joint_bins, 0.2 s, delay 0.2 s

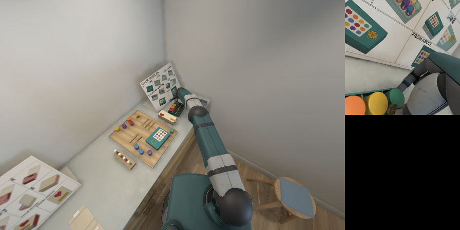R joints -20 79 37 26 -7, 797 278 43, 4 -7 -100, 90 43 1, 16, tips 15 25 124, 15 67 125, 7 44 65. Torso joints 689. Base. Head 9 51. Camera 15 185 815, 62 10 -78, 16 -99 0

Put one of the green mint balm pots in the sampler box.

128 128 128 128 128 55 128 124 128 128 132 128 128 128 128 128 128 128 128 128 128
